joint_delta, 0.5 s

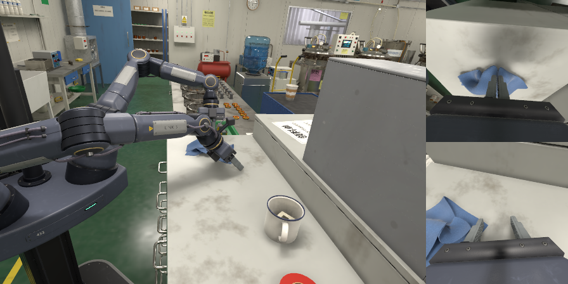R joints -46 89 40 39 -69 41 19, 447 459 19, 34 59 -73, 89 -45 6, 60. L joints 121 45 90 91 -36 73 -81, 276 552 37, 31 -32 -90, 72 69 0, 3. Torso joints 576. Camera 790 -213 456, -50 75 -43, 82 57 6

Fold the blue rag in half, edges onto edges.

R518505507483512503460499 L500500500499500501500501
